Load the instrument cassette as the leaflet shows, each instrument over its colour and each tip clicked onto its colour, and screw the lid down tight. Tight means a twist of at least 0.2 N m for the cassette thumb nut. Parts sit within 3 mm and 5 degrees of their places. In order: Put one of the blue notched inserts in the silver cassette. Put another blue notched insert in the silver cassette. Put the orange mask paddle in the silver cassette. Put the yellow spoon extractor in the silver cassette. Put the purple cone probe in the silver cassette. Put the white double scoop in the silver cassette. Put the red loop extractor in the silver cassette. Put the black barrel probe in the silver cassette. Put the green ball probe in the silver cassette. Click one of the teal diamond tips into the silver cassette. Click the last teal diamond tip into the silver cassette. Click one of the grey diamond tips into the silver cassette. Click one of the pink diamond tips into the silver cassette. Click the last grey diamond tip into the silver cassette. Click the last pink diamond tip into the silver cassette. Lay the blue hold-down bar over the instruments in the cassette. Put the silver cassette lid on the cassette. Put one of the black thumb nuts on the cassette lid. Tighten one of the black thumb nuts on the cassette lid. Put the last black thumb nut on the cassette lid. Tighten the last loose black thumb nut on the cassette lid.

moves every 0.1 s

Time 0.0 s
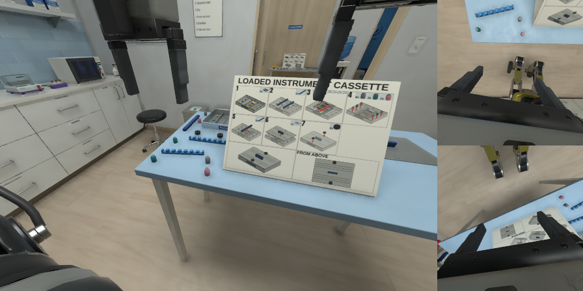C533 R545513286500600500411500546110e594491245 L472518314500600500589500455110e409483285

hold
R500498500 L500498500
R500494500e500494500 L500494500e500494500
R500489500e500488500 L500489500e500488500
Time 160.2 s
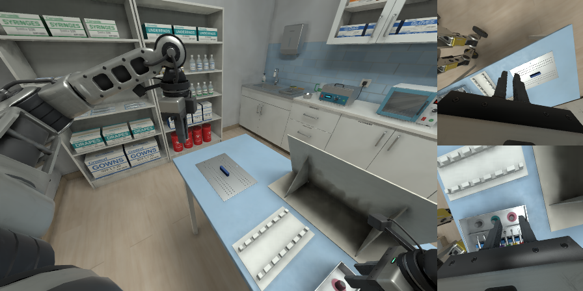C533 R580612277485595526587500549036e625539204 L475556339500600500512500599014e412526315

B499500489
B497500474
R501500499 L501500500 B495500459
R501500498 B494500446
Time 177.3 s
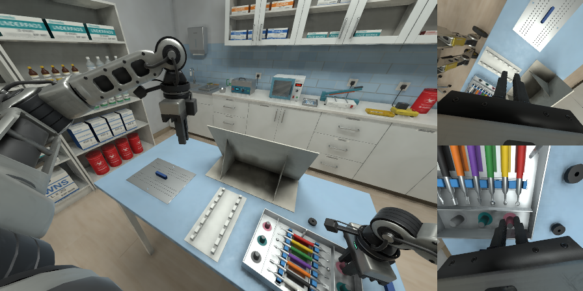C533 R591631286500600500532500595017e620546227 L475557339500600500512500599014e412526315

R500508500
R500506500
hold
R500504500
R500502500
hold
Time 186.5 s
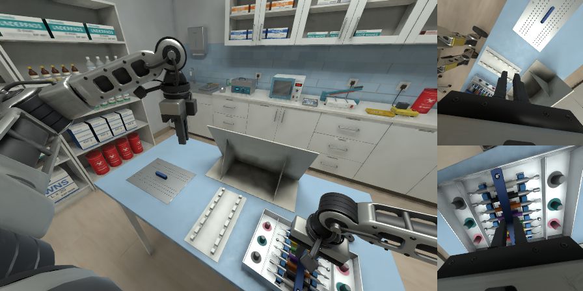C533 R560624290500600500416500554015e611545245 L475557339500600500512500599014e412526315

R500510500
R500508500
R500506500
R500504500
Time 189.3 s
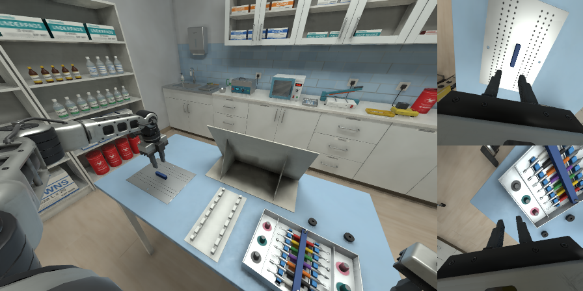C533 R595604262499600500452499588026e625535198 L433611375500600500546500589036e405542310

R531489475500513499500 L488534512500503500500
R523492482499510499500 L494525508
R516495487499506500500 L497519504501501500500
R510497492500503500500 L499512501
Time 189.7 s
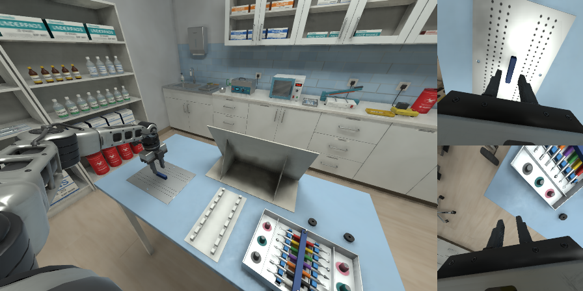C533 R605601253500600500465500594026e623535184 L429623378500600500549500587036e409546312

R505498496500502500500 L500506500
R502499499 L501502500
hold
hold
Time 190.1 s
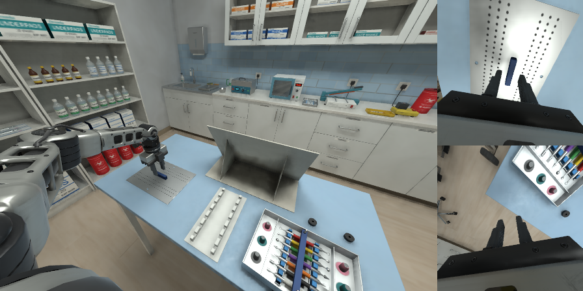C533 R607600252500600500467500594026e623535182 L429625378500600500549500587036e409546312

hold
L501506501
L502513501
L502515500
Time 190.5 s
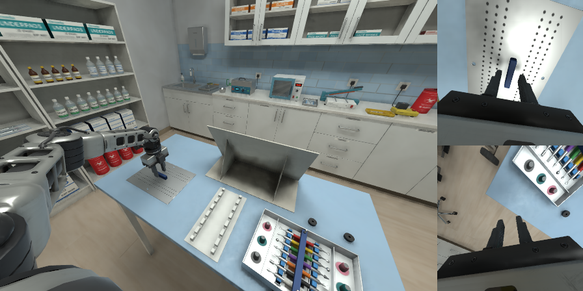C533 R607600252500600500467500594026e623535182 L430628378500600500549500587036e411547313

L500513500
L500510500
L500507500
L500504500
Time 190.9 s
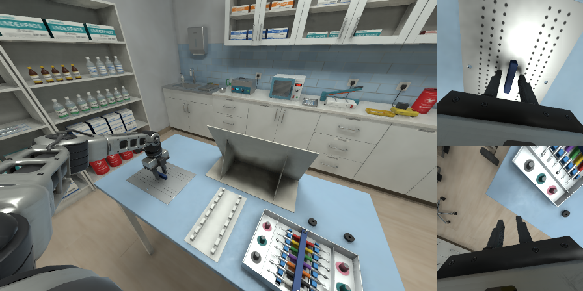C533 R607600252500600500467500594026e623535182 L429632378500600500549500587036e412550314

hold
L500501500
L500500500500500500473
hold
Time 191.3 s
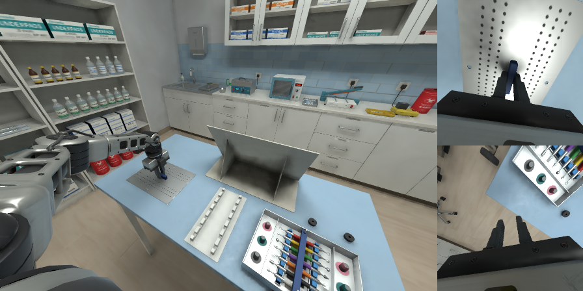C533 R607600252500600500467500594026e623535182 L430632378500600500549500587014e412550314

L500500500
hold
hold
L500500500500500500495
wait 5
L500491500
L500481500
L502470499
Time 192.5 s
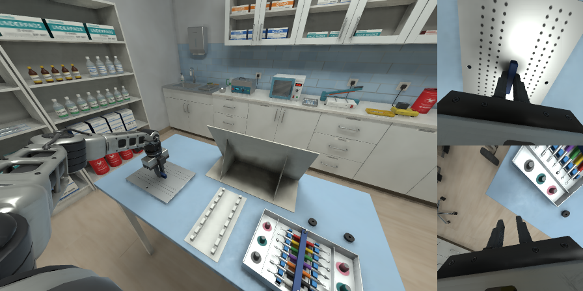C533 R607600252500600500467500594026e623535182 L429629378500600500549500587014e411548313

L507464496
L516468490
L525479483
L537489476499501500500
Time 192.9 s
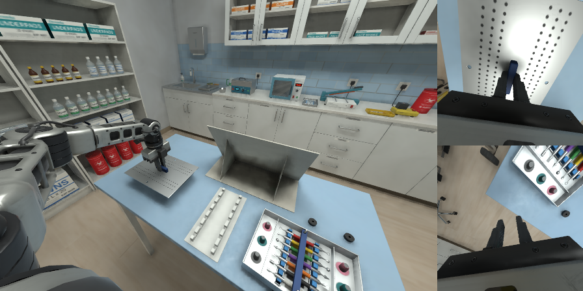C533 R607600252500600500467500594026e623535182 L436617374500600500549500587014e406543310

L546495470
L551498466
L552498464500501499500
L553498464e510499508
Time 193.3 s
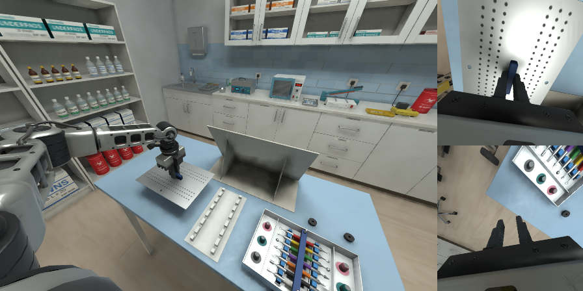C533 R607600252500600500467500594026e623535182 L457615360500600500550500587014e406543311

L553498465
L553497465499501500500
L552497465
L552498465500501500500
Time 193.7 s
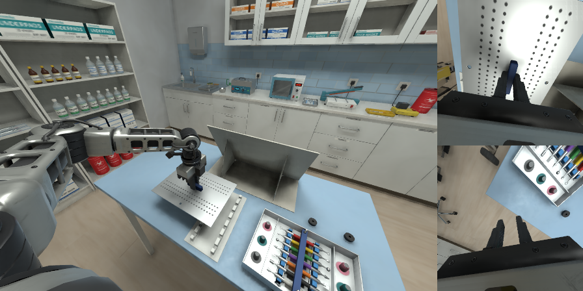C533 R607600252500600500467500594026e623535182 L480614344500600500551500586014e415544316

L552498465
L552497464
L552497465500501499500e543505514
L553498465e547504512
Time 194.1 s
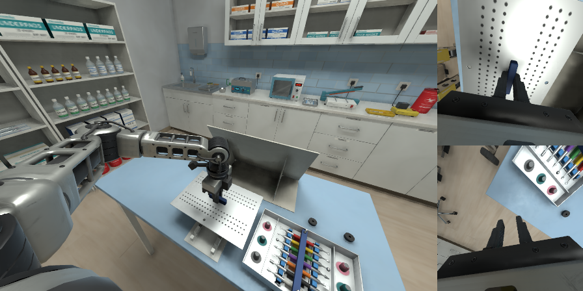C533 R607600252500600500467500594026e623535182 L503614329500600500551500586014e432547323

L553498465
L552497465499501500500
L552497465
L552497465500501499500
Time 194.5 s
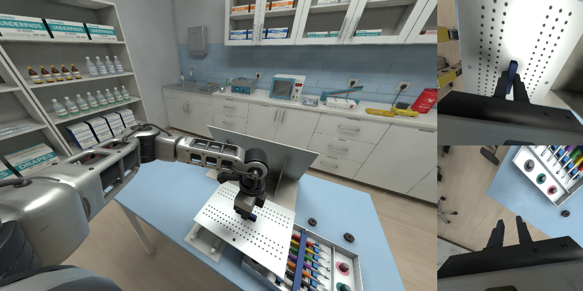C533 R607600252500600500467500594026e623535182 L526613313499600499552501585014e455550325

L552498465
L551498466500501500500
L548499467500502500500
L542501471
